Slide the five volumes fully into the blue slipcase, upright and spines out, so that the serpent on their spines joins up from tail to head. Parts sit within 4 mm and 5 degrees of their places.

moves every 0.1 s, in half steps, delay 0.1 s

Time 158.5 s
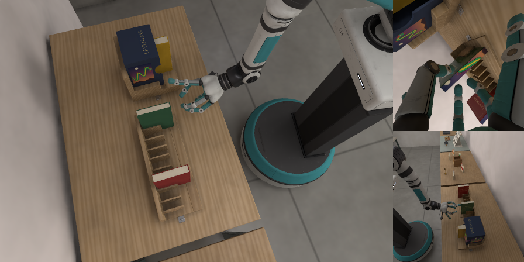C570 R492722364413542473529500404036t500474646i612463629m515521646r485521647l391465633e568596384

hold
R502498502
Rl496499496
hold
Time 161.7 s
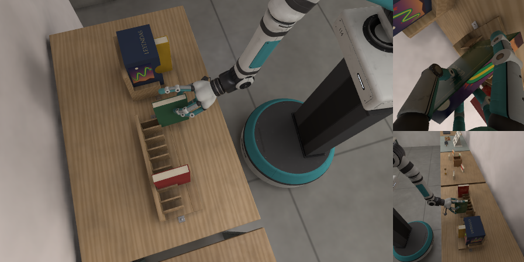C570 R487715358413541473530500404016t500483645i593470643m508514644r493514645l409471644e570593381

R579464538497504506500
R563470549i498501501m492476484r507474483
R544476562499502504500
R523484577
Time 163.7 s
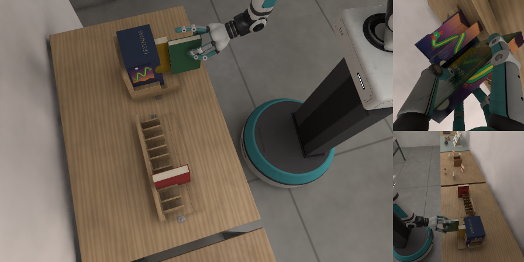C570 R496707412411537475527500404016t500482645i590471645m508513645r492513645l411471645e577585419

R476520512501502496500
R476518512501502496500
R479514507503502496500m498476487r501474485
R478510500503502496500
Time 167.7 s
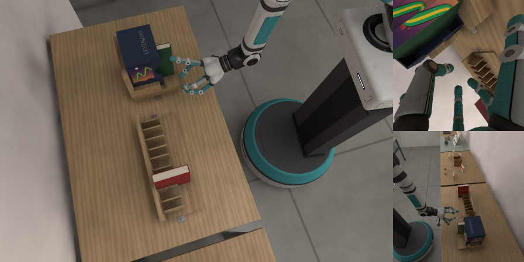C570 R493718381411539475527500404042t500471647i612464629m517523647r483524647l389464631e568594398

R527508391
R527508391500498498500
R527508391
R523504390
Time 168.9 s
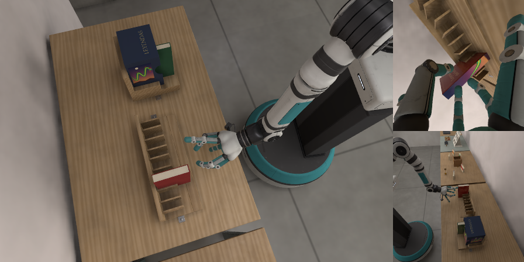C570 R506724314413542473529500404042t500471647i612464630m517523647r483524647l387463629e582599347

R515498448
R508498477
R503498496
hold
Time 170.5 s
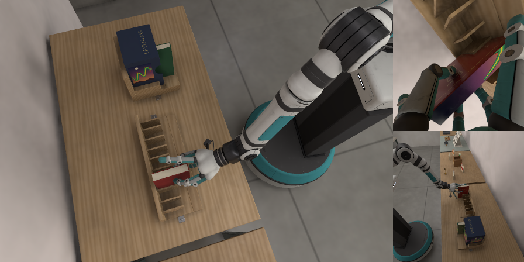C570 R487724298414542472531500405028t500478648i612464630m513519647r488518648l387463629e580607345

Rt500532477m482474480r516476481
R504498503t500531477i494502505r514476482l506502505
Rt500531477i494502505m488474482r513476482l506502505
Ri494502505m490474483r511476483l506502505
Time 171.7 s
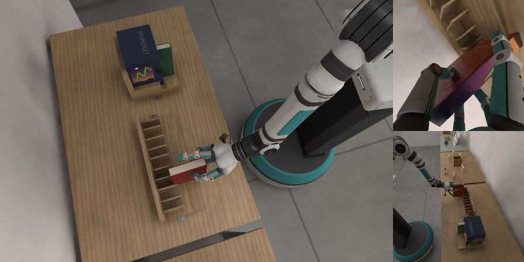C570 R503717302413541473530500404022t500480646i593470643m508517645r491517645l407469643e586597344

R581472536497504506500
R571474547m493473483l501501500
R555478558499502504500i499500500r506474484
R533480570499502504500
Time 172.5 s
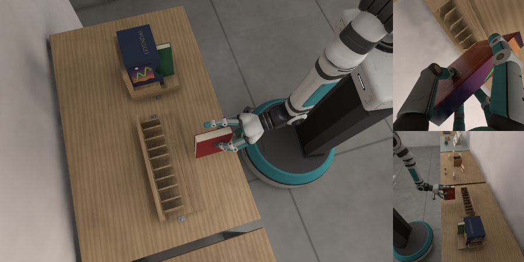C570 R520709327411538475527500404022t500480646i589471645m508516645r491516645l410471645e589585351

R472490607t500532476m496473484r504474484
R467492608
R467496608m497473484r503473484
R472500607
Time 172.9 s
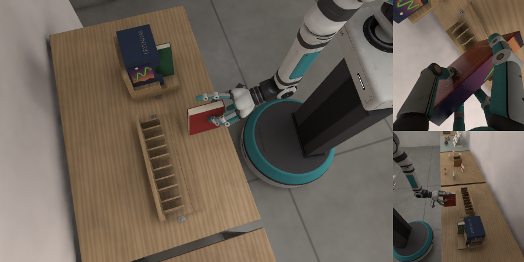C570 R514708350411538475527500404022t500480646i589471645m509516645r491516645l411471645e581583367

R474496605m497473485r502473485
R474494605
R474494605
R474496603m498473485r501474485
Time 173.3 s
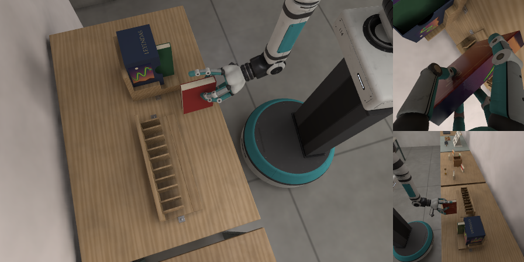C570 R508708372411537474527500404022t500480646i589471645m509516645r491516645l411471645e575583387

R475496601
R478494596
R482492592m499473486r500473486
R484492582
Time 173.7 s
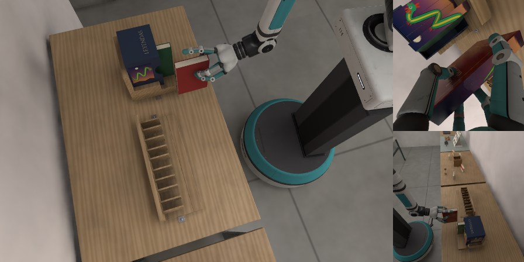C570 R502708392411537474527500404022t500480646i589471645m509515645r491516645l411471645e575584404

R484494572
R488496549t500533475m500473486r499473486
R496496524
hold
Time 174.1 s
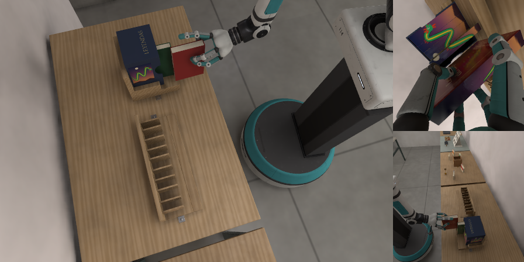C570 R499708405411537474527500404022t500479646i589471645m509515645r491516645l411471645e576585415

Rm501473486r498473486
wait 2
Rm502473487r497473486
R502496498
hold
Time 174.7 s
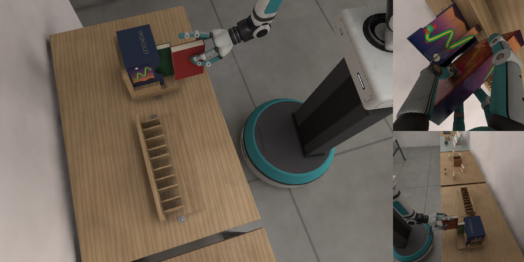C570 R499708406411537475527500404022t500479646i589471645m510515645r491516645l411471645e577584416

Rm503473487r496473486
hold
hold
R491508505500500500500r495473486
R478518508500502498500
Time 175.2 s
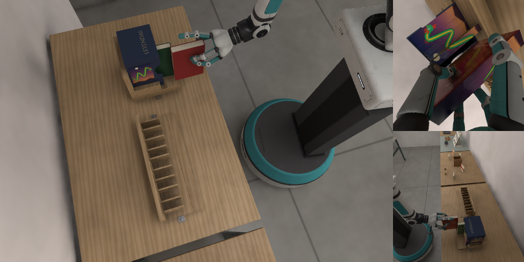C570 R499708406411537475527500404022t500479646i589471645m510515645r491515645l411471645e577584415

R469524513501502496500t500534474m504473487r494473486
R470520511503502496500
R472516507503502496500
R471510501
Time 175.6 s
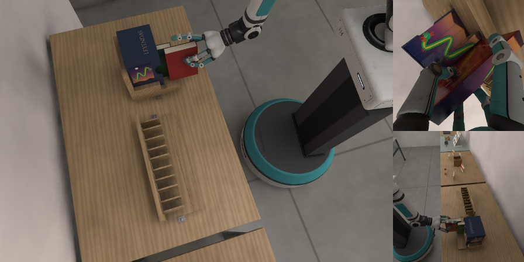C570 R492713408412540476526500403022t500479646i589471645m510515645r490515645l411471645e574589416

R470504495
R471502491m505473487r494473487
R465502490
R458502487
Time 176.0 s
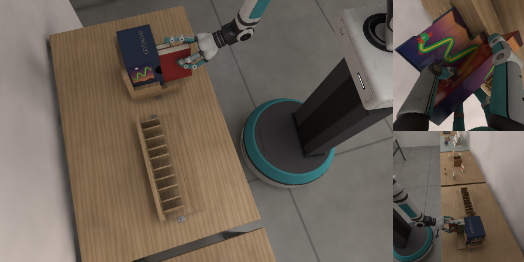C570 R486715407412541477526500403022t500479646i589471645m510515645r490515645l411471645e572591414

R456502484500500502500
R456502484499498504500
R460500485497498504500
R469498489
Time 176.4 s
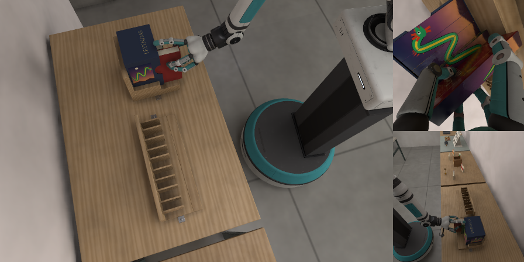C570 R476715404411539476527500404022t500479646i589471645m510515645r490515645l411471645e569595412

R485498493
hold
R500498500
hold
R500500500t500527482m502480491r497480491
Rt500510495m500494498r500494498
Rt500499500m501500500r499500500
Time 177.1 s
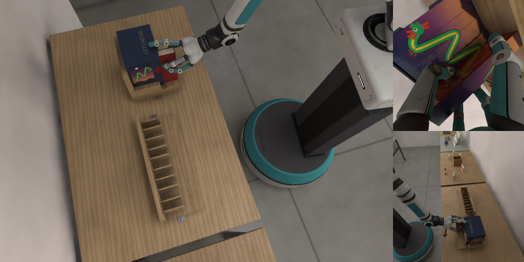C570 R473715402411539475527500404022t500479646i589471645m510515645r490515645l411471645e568597411

Rm501500500r499500500
Rm502500500r499500500
Rt500500499m502500500r498500500
Rt500498500m503502500r497502500
Rt500495500i508498496m506505500r495505500l492498496
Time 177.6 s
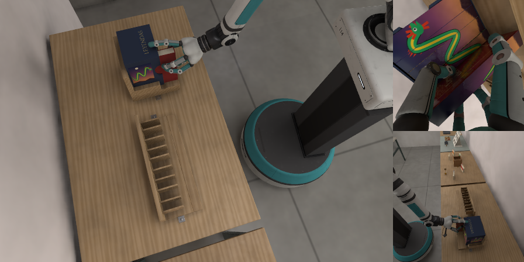C570 R473715402411539475527500404026t500477646i589471645m510517646r490517646l411471645e568597411

Rt500494500i513496493m507507500r494506500l485495491
Rt500493501i517495490m504505501r496504501l484495490
R508498501t500494501i515495490l486495490
R531498511t500493501i511496491m501502501r498502501l490497493
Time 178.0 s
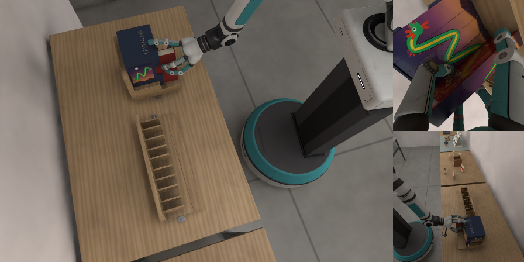C570 R473715402411539475527500404040t500472646i601467639m516522646r484522646l399467638e568597411

R557500522t500498500l493498494
R575500527t500501500i503499497m501501500r499502500
R571500526m499498500r501499500l497499498
R543500522500494500500t500505500i504499496m497495500r503496500
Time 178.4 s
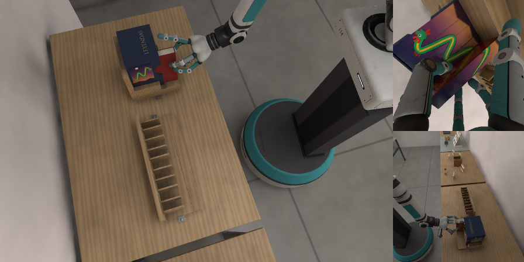C570 R483716406411539475527500404045t500467647i609465633m517524647r482524646l389464631e570594414

R513500516500488500500t500508500m495492500r505493500
R500500514500486500500t500510500m493491500r507491500
R498498512500488500500t500511500m496495500r504494500
R491496507500490500500t500505500m496495500r503496500
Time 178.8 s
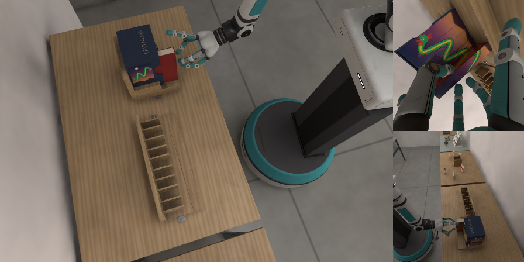C570 R488716409413539470533500406031t500475647i609465633m513518647r487519647l387463629e572594419

R480498499500492500500t500505500r502497500
R467498490t500503498m497496498r502497498l501500501
R460500483t500509495i501499499m494492495r505493496l505501504
R456500482t500514492i498501502m492489493r507490494l506502505
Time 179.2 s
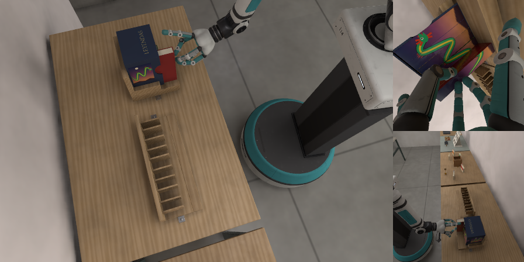C570 R484716409415539465538500408017t500482647i609465633m510513647r491513646l387463629e571596420

R456500484i495501504l506502505
R460498487i494502505m494494495l506502505
R465496490t500491506i504499496m503508504r496507505l495498496
R471496491i506498495
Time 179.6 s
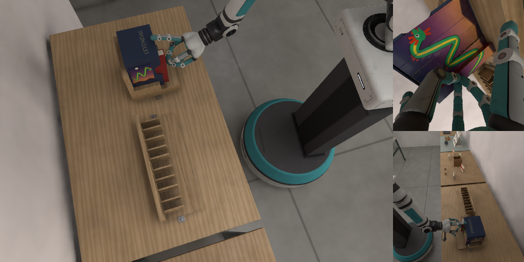C570 R474716406415539465538500408000t500493640i605466636m507505643r494506642l394465634e569599417

R479498492i505499496
R489498496t500495503i504499496r497505503
Rt500495503i504499496r496505503l499500499
Rt500494503r495506503
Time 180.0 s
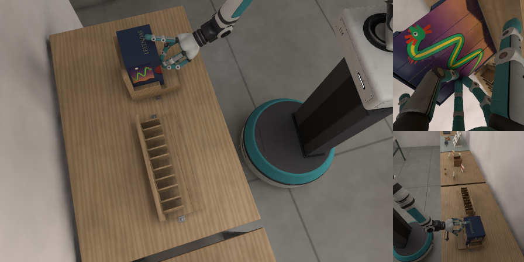C570 R470716405415539465538500407010t500488644i609465633m509513647r494510644l388463630e568600416

Rt500493504r495506504
R498498498t500492504r494507504
R519496507t500491505r494507505
R544494518t500489505m501501500r492509505
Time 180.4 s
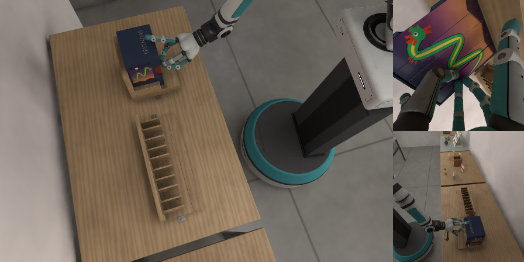C570 R470716405415539465538500407011t500487645i608465633m510513647r493511645l389464631e568600416

R564492527500502500500t500492501m503504500r494507501
R570486532t500495498m505507500r497505498
R571484534500504498500t500494498m506509500r497505498
R571482534500506498500t500492498m507510500r496506499
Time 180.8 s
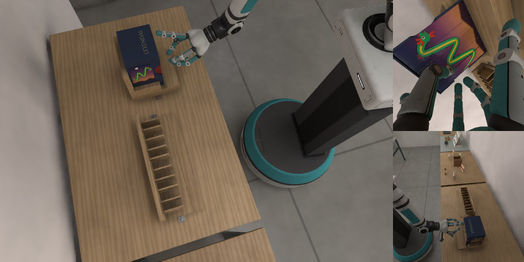C570 R481715410414539466537500407029t500476648i609465633m512516647r486519648l389464631e571595420

R571482536500506498500t500490499m507510500r494508500
R570484540500506498500t500489500m507510500r493509500
R572484541500506498500t500489500m507510500r493510500
R569486538501506496500t500489500m507510500r493510500
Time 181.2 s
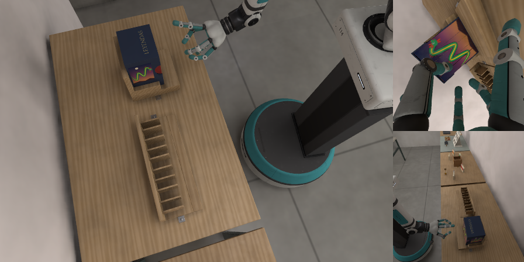C570 R496711418414541470532500405051t500465647i609465633m519527647r480527647l389464631e577588425

R545492524t500489500m508510500r493510500
Rt500489500m508510500r493510500
Rt500492500
hold
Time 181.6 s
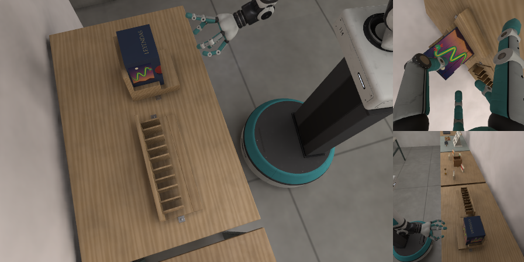C570 R506710423413542473530499405079t500452647i609465633m528538647r472538647l389464631e582584429

hold
hold
hold
hold
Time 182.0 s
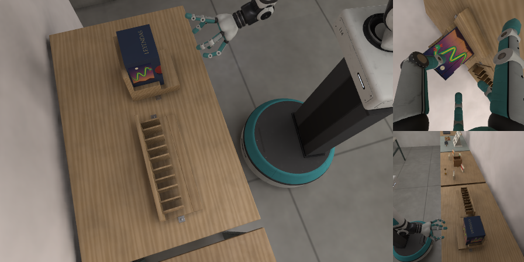C570 R505710423414542473530499405089t500447647i609465633m531542647r469542647l389464631e582584429

hold
hold
hold
hold
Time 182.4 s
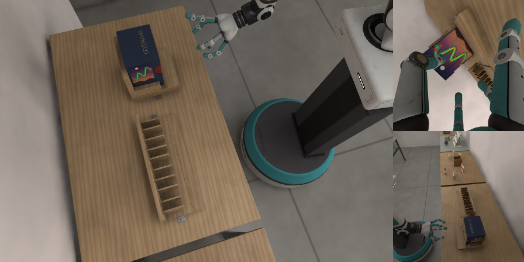C570 R505710423414542473530499405089t500447647i609465633m531542647r469542647l389464631e582584429

done
